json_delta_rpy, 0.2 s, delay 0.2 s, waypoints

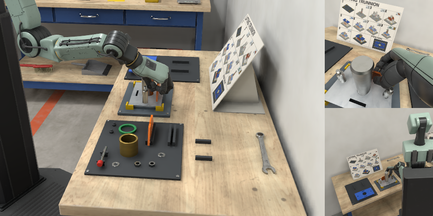R 585 200 919, -17 38 -91, 92 40 -1, 15, tips 19 39 148, 31 73 150, 8 73 150, -14 48 79. Base. Camera 1238 -874 1512, -45 76 -47, 86 51 1

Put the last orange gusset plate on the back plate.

{"arm": {"position": {"x": -0.3, "y": -0.9, "z": 1.9}, "rotation": {"roll": -0.2, "pitch": -0.2, "yaw": 0.1}, "thumb": {"thumb_x": -0.4, "thumb_y": 0.2, "thumb_z": 0.0}, "index": {"index_x": 0.2, "index_y": 0.7, "index_z": 0.4}, "middle": {"middle_x": 0.0, "middle_y": -0.1, "middle_z": 0.0}, "ring": {"ring_x": -0.3, "ring_y": -0.3, "ring_z": 0.5}}}
